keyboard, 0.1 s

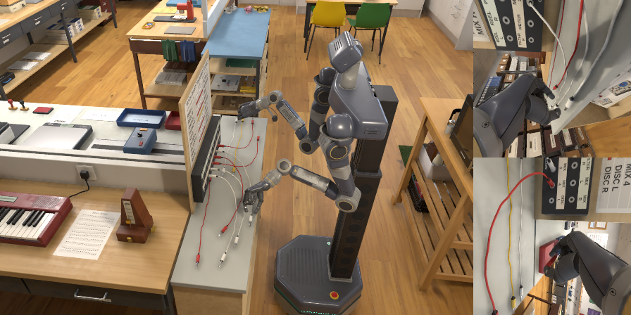R 27 1077 1766, -36 71 60, -86 0 -51, 13, tips 15 27 124, 16 67 125, 6 44 74, -10 40 66, -21 39 59. L 56 1169 1143, -16 70 -70, 99 11 -11, 12, tips 15 -27 124, 15 -67 125, 6 -43 74, -10 -40 66, -22 -39 60. Base. Camera 1222, 0 61 79, 100 1 0

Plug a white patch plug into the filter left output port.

R> f5 w22 e4 x1 L> d1 f2
